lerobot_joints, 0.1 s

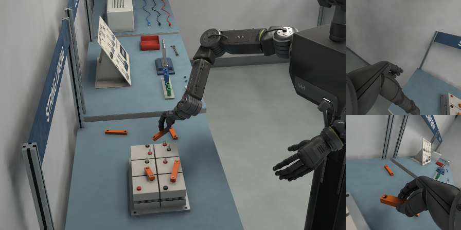R joints 70 66 -107 100 32 -81 158, 475 -459 94, 34 -9 -94, -9 -99 7, 12, tips 11 26 104, 19 49 104, 5 53 105, -9 35 47, -18 35 43. L joints 61 84 -53 127 67 -46 97, 507 252 396, 31 -71 -64, -89 -44 6, 81, tips 13 10 103, 18 -89 104, 3 -89 105, -11 -90 102, -24 -88 86. Torso joints 876. Base. Camera 1248 937 1112, -44 -74 -51, -86 52 -2
{"right_j1.pos": 69.8, "right_j2.pos": 65.9, "right_j3.pos": -107.2, "right_j4.pos": 99.9, "right_j5.pos": 31.6, "right_j6.pos": -80.6, "right_j7.pos": 157.6, "right_grip.pos": 15, "right_thumb_x.pos": 11.3, "right_thumb_y.pos": 26.3, "right_thumb_z.pos": 103.8, "right_index_x.pos": 19.5, "right_index_y.pos": 49.0, "right_index_z.pos": 104.2, "right_middle_x.pos": 5.2, "right_middle_y.pos": 53.1, "right_middle_z.pos": 105.0, "right_ring_x.pos": -8.8, "right_ring_y.pos": 35.4, "right_ring_z.pos": 47.3, "right_little_x.pos": -18.2, "right_little_y.pos": 35.5, "right_little_z.pos": 42.9, "left_j1.pos": 60.6, "left_j2.pos": 83.9, "left_j3.pos": -52.6, "left_j4.pos": 127.1, "left_j5.pos": 67.1, "left_j6.pos": -46.2, "left_j7.pos": 97.0, "left_grip.pos": 100, "left_thumb_x.pos": 12.6, "left_thumb_y.pos": 10.3, "left_thumb_z.pos": 103.3, "left_index_x.pos": 17.8, "left_index_y.pos": -89.0, "left_index_z.pos": 104.3, "left_middle_x.pos": 3.3, "left_middle_y.pos": -89.5, "left_middle_z.pos": 105.3, "left_ring_x.pos": -10.6, "left_ring_y.pos": -90.1, "left_ring_z.pos": 102.1, "left_little_x.pos": -23.6, "left_little_y.pos": -87.9, "left_little_z.pos": 85.7, "t1.pos": 875.5, "forward.pos": 0.0, "left.pos": 0.0, "turn_left.pos": 0.0}

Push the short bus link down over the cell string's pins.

{"right_j1.pos": 73.5, "right_j2.pos": 71.8, "right_j3.pos": -106.7, "right_j4.pos": 108.2, "right_j5.pos": 25.7, "right_j6.pos": -78.0, "right_j7.pos": 150.1, "right_grip.pos": 0, "right_thumb_x.pos": 13.3, "right_thumb_y.pos": 43.3, "right_thumb_z.pos": 97.8, "right_index_x.pos": 18.5, "right_index_y.pos": 43.2, "right_index_z.pos": 102.1, "right_middle_x.pos": 5.2, "right_middle_y.pos": 42.1, "right_middle_z.pos": 101.0, "right_ring_x.pos": -9.0, "right_ring_y.pos": 35.5, "right_ring_z.pos": 47.0, "right_little_x.pos": -17.9, "right_little_y.pos": 35.5, "right_little_z.pos": 43.0, "left_j1.pos": 60.6, "left_j2.pos": 83.8, "left_j3.pos": -52.7, "left_j4.pos": 127.1, "left_j5.pos": 67.0, "left_j6.pos": -46.2, "left_j7.pos": 97.0, "left_grip.pos": 100, "left_thumb_x.pos": 12.6, "left_thumb_y.pos": 10.3, "left_thumb_z.pos": 103.3, "left_index_x.pos": 17.8, "left_index_y.pos": -89.0, "left_index_z.pos": 104.3, "left_middle_x.pos": 3.3, "left_middle_y.pos": -89.5, "left_middle_z.pos": 105.3, "left_ring_x.pos": -10.6, "left_ring_y.pos": -90.1, "left_ring_z.pos": 102.1, "left_little_x.pos": -23.6, "left_little_y.pos": -87.9, "left_little_z.pos": 85.8, "t1.pos": 875.5, "forward.pos": 0.0, "left.pos": 0.1, "turn_left.pos": 0.0}
